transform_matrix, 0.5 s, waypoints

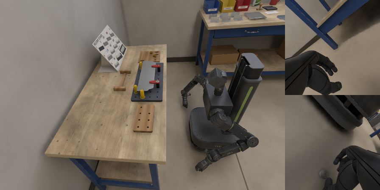R 227 -430 23, 0 1 -100, -13 99 1, 22, tips 14 16 90, 14 63 91, 6 37 62, -8 34 55, -18 33 50. L 193 423 161, 15 9 -99, -85 -50 -17, 22, tips 13 -22 104, 20 -57 105, 5 -57 105, -8 -34 55, -18 -33 50. Base. Camera 456 1004 1593, 17 -72 -68, -99 -12 -11
right matrix: -0.992 -0.125 0.001 0.227 -0.125 0.992 0.012 -0.430 -0.002 0.011 -1.000 0.023; gripper: 0.022; thumb: 0.014 0.016 0.090; index: 0.014 0.063 0.091; middle: 0.006 0.037 0.062; ring: -0.008 0.034 0.055; little: -0.018 0.033 0.050
left matrix: 0.504 -0.851 0.145 0.193 -0.864 -0.496 0.092 0.423 -0.006 -0.172 -0.985 0.161; gripper: 0.022; thumb: 0.013 -0.022 0.104; index: 0.020 -0.057 0.105; middle: 0.005 -0.057 0.105; ring: -0.008 -0.034 0.055; little: -0.018 -0.033 0.050
base: 0.000 0.000 0.000

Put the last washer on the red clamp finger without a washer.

right matrix: -0.993 -0.117 0.003 0.226 -0.116 0.993 0.004 -0.430 -0.004 0.004 -1.000 -0.004; index: 0.013 0.063 0.092; middle: 0.006 0.037 0.063; little: -0.018 0.033 0.049
left matrix: 0.504 -0.852 0.145 0.193 -0.864 -0.496 0.092 0.423 -0.007 -0.171 -0.985 0.161; thumb: 0.013 -0.022 0.105; index: 0.020 -0.056 0.105; middle: 0.005 -0.057 0.106; ring: -0.009 -0.034 0.055; little: -0.018 -0.033 0.049
